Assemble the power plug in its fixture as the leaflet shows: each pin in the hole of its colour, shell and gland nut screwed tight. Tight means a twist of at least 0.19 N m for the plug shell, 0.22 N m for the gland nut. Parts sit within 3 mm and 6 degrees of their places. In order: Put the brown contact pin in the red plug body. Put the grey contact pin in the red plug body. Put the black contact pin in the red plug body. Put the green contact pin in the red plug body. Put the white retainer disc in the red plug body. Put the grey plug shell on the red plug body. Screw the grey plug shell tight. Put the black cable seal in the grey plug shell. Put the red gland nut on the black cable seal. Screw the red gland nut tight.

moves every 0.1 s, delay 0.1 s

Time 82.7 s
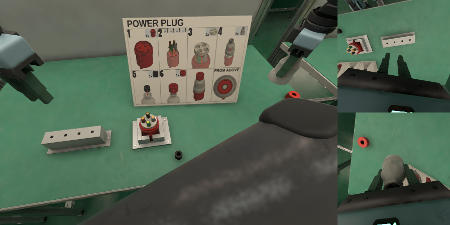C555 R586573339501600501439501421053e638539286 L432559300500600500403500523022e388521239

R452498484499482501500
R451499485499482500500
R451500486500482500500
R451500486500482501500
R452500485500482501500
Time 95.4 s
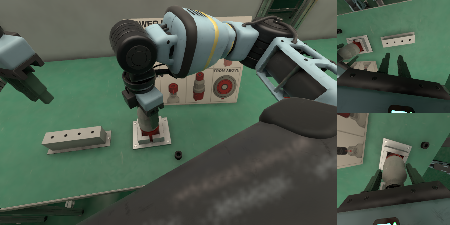C555 R485588309500600500580500440067e558546333 L432560300500600500403500523022e388521239

R500500500500450500500
R500500500500450500500
R500500500500450500500
R500500500500450500500
R500500500500450500500e500498500
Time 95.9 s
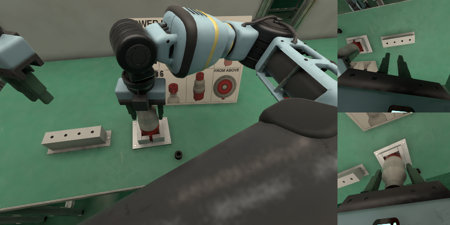C555 R486588309500600500598500519067e558546333 L432559300500600500403500523022e388521239

R500500499500450500500
R500500499500450500500
R500500500500450500500
R500500501500455500500
R500500500500464500500e503498501
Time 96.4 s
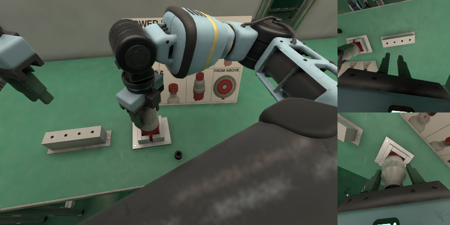C555 R486588309501600500543500590067e557546333 L432559300500600500403500523022e388521239

R500500500500477500500
R501500500500489500500
hold
R500500500
R499500500500501500460
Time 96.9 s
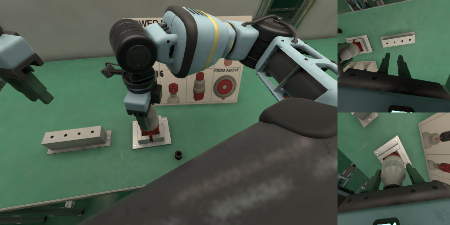C555 R486588309500600500516500599067e558545333 L432559300500600500403500523022e388521239

R500500500500501500460
R500500500500500500460
R500500500500500500490
R500500500500500500490
R500500500500500500490
